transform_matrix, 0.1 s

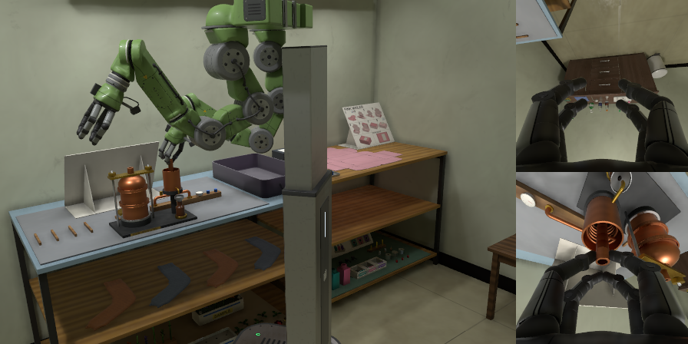R 490 -87 1032, 49 -4 -87, 6 100 -1, 13, tips 18 -13 146, 18 16 146, -18 6 145, -18 -4 145. L 373 493 1241, 40 41 -82, -71 71 0, 45, tips 18 31 146, 18 -31 147, -18 -31 147, -18 31 146. Base. Camera -481 1487 1454, 33 -91 -26, -94 -34 -4
right matrix: -0.869 0.057 0.491 0.490 0.046 0.998 -0.035 -0.087 -0.493 -0.008 -0.870 1.032; gripper: 0.013; thumb: 0.018 -0.013 0.146; index: 0.018 0.016 0.146; middle: -0.018 0.006 0.145; ring: -0.018 -0.004 0.145
left matrix: -0.581 -0.707 0.403 0.373 -0.579 0.707 0.406 0.493 -0.572 0.003 -0.820 1.241; gripper: 0.045; thumb: 0.018 0.031 0.146; index: 0.018 -0.031 0.147; middle: -0.018 -0.031 0.147; ring: -0.018 0.031 0.146
base: 0.000 0.000 0.000

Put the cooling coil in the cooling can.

right matrix: -0.868 0.056 0.493 0.491 0.045 0.998 -0.034 -0.087 -0.494 -0.007 -0.869 1.023; gripper: 0.000; thumb: 0.018 0.003 0.138; index: 0.018 -0.008 0.135; middle: -0.018 -0.015 0.133; ring: -0.018 0.017 0.133
left gripper: 0.046; thumb: 0.018 0.032 0.147; ring: -0.018 0.031 0.147
